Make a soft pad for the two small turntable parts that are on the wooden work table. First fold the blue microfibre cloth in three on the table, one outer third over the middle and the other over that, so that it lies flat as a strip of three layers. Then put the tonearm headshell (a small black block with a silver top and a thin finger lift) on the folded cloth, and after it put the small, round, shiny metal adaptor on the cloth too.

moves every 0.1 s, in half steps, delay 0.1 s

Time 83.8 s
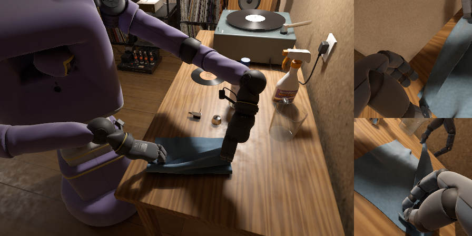C543 R480636344518598498598482490000t517537604i526548606m507548606e378581329 L535626347497599490539510592048t517492605i526428607m507428607e510587433

Lt497503500
hold
hold
Lt497502499
hold
hold
hold
Lt497502500
hold
Lt496502500
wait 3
L496504494508504498500t500488500i500512500m500512500
L492512488516506496500
L490520486520506494500t500489500i500512500m500512500
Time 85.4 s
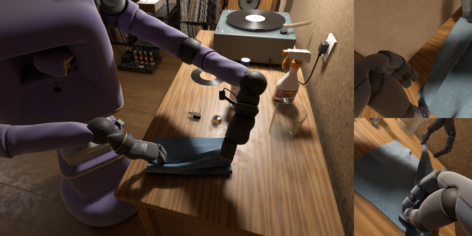C543 R480636344518598498598482490000t517537604i526548606m507548606e378581329 L535628346498600496541504591033t517484606i526436607m507436607e510586430

L492524488520506494500t500491500
L494526492518506494500t500498500i500505500m500505500
L496526496516506494500t500497500i500504500m500504500
L498522502510504496500t500497499i500503499m500502499
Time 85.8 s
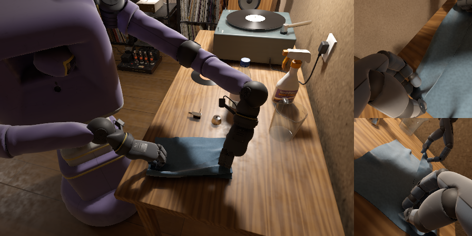C543 R480636344518598498598482490000t517537604i526548606m507548606e378581329 L534634345503599510545490589020t517478606i526443607m507443607e508585421

L500514506t501485496i500510496m500505498
L500508506t502477492i500516493m500509497
Lt502482494i500513495m500507498
Lt501492498i500508498
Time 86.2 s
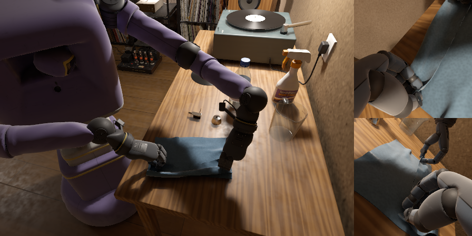C543 R480636344518598498598482490000t517537604i526548606m507548606e378581329 L535637345503599511545489589000t517464602i526451604m507451604e508585421

Lt500499500i500503499m500499501
Lt500501501i500502500m500499501
Lt500503501i500501500m500499501
Lt500504502i500500501
Lt500504502m500499501
Lt500504502
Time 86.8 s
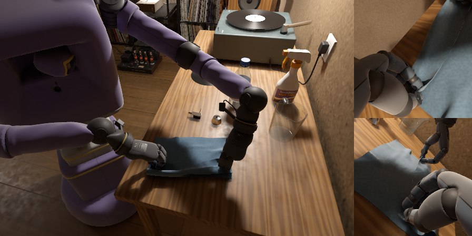C543 R480636344518598498598482490000t517537604i526548606m507548606e378581329 L535637345503599511545489589001t517467604i526451605m507451605e508585421

hold
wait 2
Lm500500501
L498496506t500501500i500499501m500499501
L500498512502500498500t500504500i500496501m500496501
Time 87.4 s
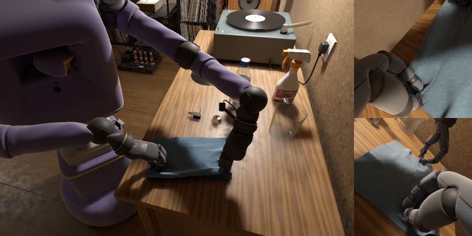C543 R480636344518598498598482490000t517537604i526548606m507548606e378581329 L535637345503599511545489589004t517470605i526450606m507450606e508585421

L500498512t500507500i500493500m500493500
Lt500507500i500492500m500492500
hold
hold
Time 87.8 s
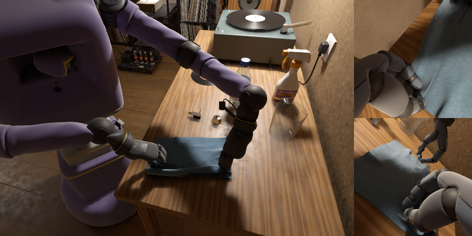C543 R480636344518598498598482490000t517537604i526548606m507548606e378581329 L535637347504599512545488588018t517476605i526443606m507443606e508585422

hold
hold
L498498502
L498504502
L496508502500498500500
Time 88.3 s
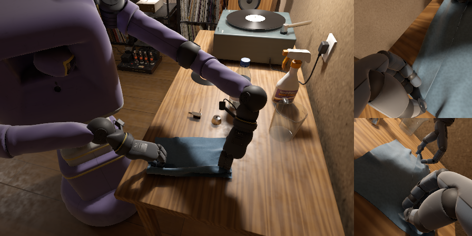C543 R480636344518598498598482490000t517537604i526548606m507548606e378581329 L535637347504599512545488588021t517478605i526441606m507441606e508586422

L496508502
L496508500
L496510500
R498498500500500500500 L498496502
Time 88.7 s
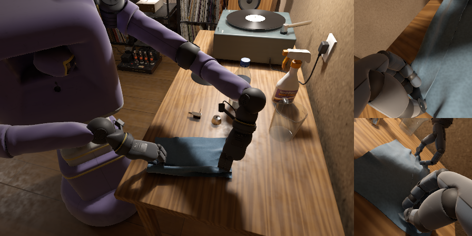C543 R480636344518598498598482490000t517537604i526548606m507548606e378581329 L535639347504599511544488589019t517478605i526443606m507443606e507586422

hold
Lm500498501
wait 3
L496498502
L496500502
L496502502
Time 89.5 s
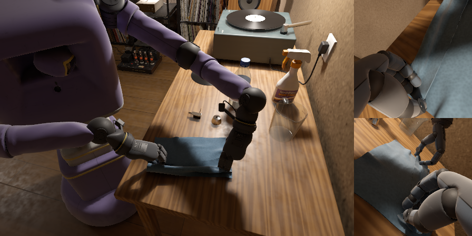C543 R480635344518598498598482490000t517535604i526548606m507548606e378581329 L535639347504599511544488589020t517478605i526442606m507442606e508586422

L496504502
hold
Lm500498501
L498504504
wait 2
Lt500511500i500488500m500485501
L500504508t500512500m500483500
L500504510m500481500
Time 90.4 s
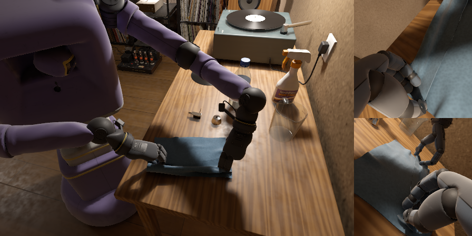C543 R480635344518598498598482490000t517535604i526548606m507548606e378581329 L536639347504599511544488589028t517481605i526437606m507437606e508586423

L500504510t500511501i500491501m500483501
L500504510t500504501i500497501m500487501
Lt500501500
hold
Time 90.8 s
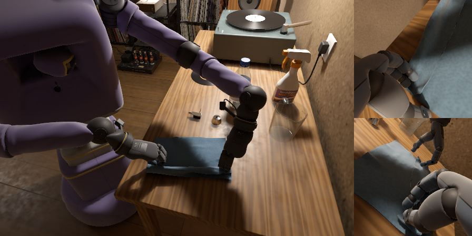C543 R480635344518598498598482490000t517535604i526548606m507548606e378581329 L536638349504599511544489589047t517491606i526428606m507428606e508586424

L496506502i500502500
Li500503500m500492500
Lm500493500
Li500504500
Li500502500m500493501
R496490500t499495501i500501500m500501500 L496502502t500498500i500501500m500498500
R496472500t499489502i500508501m500508501 L496492502t500493500i500504500m500501500
R488450500500502500500t500482501i500516501m500516501 L496480504t500498500i500501500
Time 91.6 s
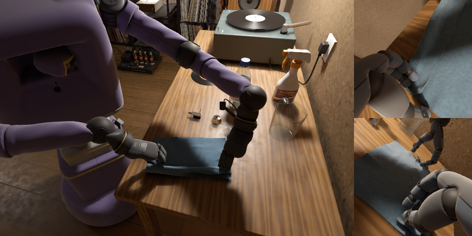C543 R480633344518598498598482490004t517530605i526550606m507550606e378580328 L536638349504599511544488589044t517488606i526429606m507429606e508586424

R470432499500506500500t500482500i500518500m500514500 L494462508t500493500i500505500m500503500
R446428495500512500500m500513499 L494456512498504500500t500503500i500501500m500501500
R428438493500516500500 L492464516496508502500
R418448493500516500500m500503500 L490472520494512504500
